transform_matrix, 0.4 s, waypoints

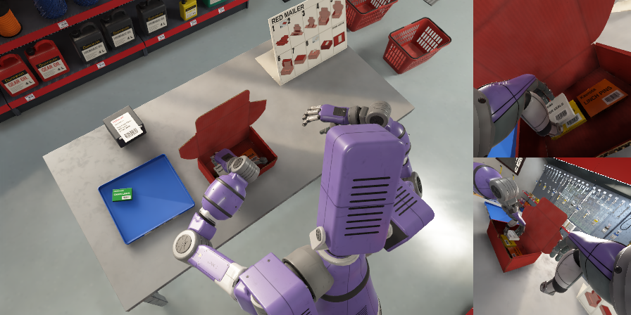R 401 -303 211, 28 20 -94, 76 56 34, 58, tips 15 11 125, 21 83 125, 4 83 125, -13 84 122. L 500 1 61, 2 1 -100, -100 -2 -2, 52, tips 14 -13 124, 22 -79 125, 4 -80 126, -13 -78 121. Base. Camera 89 331 1235, 32 -29 -90, -58 -81 6
right matrix: -0.592 0.757 0.278 0.401 0.806 0.556 0.203 -0.303 -0.001 0.344 -0.939 0.211; gripper: 0.058; thumb: 0.015 0.011 0.125; index: 0.021 0.083 0.125; middle: 0.004 0.083 0.125; ring: -0.013 0.084 0.122
left matrix: 0.023 -1.000 0.020 0.500 -1.000 -0.022 0.006 0.001 -0.006 -0.020 -1.000 0.061; gripper: 0.052; thumb: 0.014 -0.013 0.124; index: 0.022 -0.079 0.125; middle: 0.004 -0.080 0.126; ring: -0.013 -0.078 0.121
base: 0.000 0.000 0.000

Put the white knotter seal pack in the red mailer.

right thumb: 0.015 0.011 0.124; index: 0.020 0.083 0.125; middle: 0.003 0.084 0.126
left matrix: 0.022 -1.000 0.020 0.498 -1.000 -0.022 0.006 0.001 -0.005 -0.020 -1.000 0.052; gripper: 0.038; thumb: 0.014 -0.036 0.120; index: 0.022 -0.067 0.123; middle: 0.005 -0.072 0.123; ring: -0.013 -0.077 0.121
